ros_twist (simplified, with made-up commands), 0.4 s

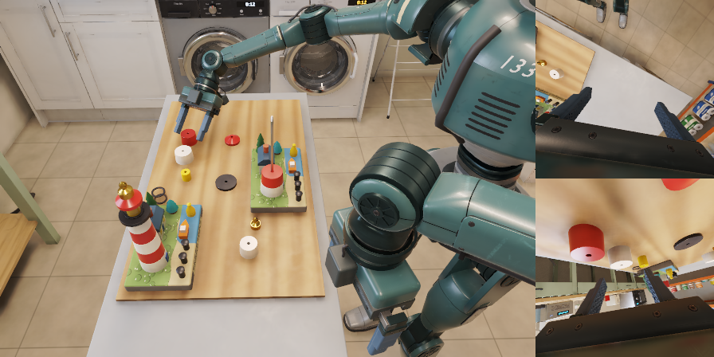R 582 -427 934, 52 57 -63, -73 68 1, 66. L 421 240 1149, 0 0 -100, 0 100 0, 110. Base. Camera 582 422 1595, -18 -67 -72, -96 27 -1

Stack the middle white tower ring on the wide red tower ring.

right_twist: {linear: {x: 0.013, y: 0.003, z: -0.025}, angular: {x: 0.02, y: 0.01, z: -0.02}}
right_gripper: {position: 0.066}
left_twist: {linear: {x: 0.000, y: 0.000, z: 0.000}, angular: {x: 0.00, y: 0.00, z: 0.00}}
left_gripper: {position: 0.110}
cmd_vel: {linear: {x: 0.000, y: 0.000}, angular: {z: 0.000}}
